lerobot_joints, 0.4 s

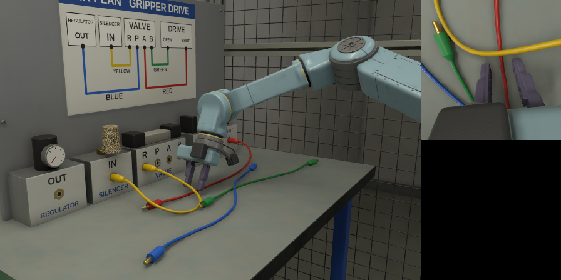R joints 37 70 60 77 -54 68 -92, 675 -7 24, 0 42 -91, 100 0 -1, 28. Torso joints 535. Base. Camera 140 681 324, 58 -79 -21, -81 -59 0
{"j1.pos": 36.6, "j2.pos": 70.0, "j3.pos": 59.6, "j4.pos": 76.7, "j5.pos": -54.4, "j6.pos": 68.0, "j7.pos": -91.7, "grip.pos": 39, "t1.pos": 534.9, "forward.pos": 0.0, "left.pos": 0.0, "turn_left.pos": 0.0}

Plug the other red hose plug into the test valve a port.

{"j1.pos": 34.8, "j2.pos": 71.3, "j3.pos": 58.8, "j4.pos": 73.8, "j5.pos": -54.6, "j6.pos": 68.6, "j7.pos": -92.6, "grip.pos": 9, "t1.pos": 534.9, "forward.pos": 0.0, "left.pos": 0.0, "turn_left.pos": 0.0}
